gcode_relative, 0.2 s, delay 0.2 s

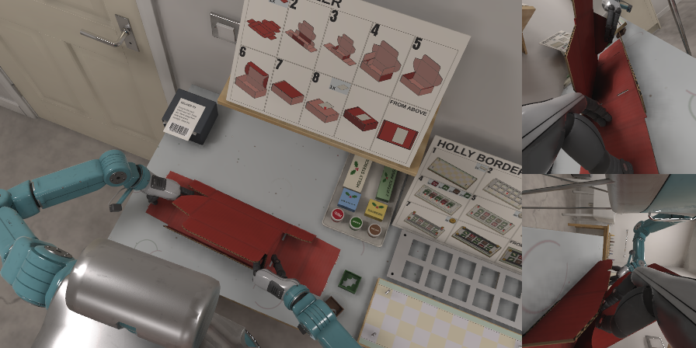R 337 -84 928, 72 37 -59, -29 93 24, 1, tips 14 32 125, 21 48 125, 5 48 123. L 374 223 877, 1 0 -100, -40 91 -1, 72, tips 15 -3 124, 21 -90 125, 4 -91 125. Base. Camera 24 -215 2281, 35 17 -92, 44 -90 0

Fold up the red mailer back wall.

T1 G91 G1 X17.7 Y0.2 Z17.9 A-1.5 B1.6 C-1.4 S0.0
T2 G91 G1 X0.0 Y0.0 Z0.0 A0.0 B0.0 C0.0 S80.7
